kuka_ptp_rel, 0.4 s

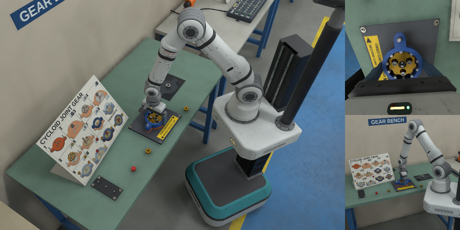R joints 29 36 124 0 19 -64, 432 -208 42, 0 0 -100, 57 -82 0, 104. Torso joints 580. Base. Camera 728 656 1199, -26 -57 -78, -91 42 0

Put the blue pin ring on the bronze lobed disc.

PTP_REL {A1 0.00, A2 0.18, A3 -0.01, A4 0.05, A5 -0.12, A6 -0.15}
GRIP(110.0)
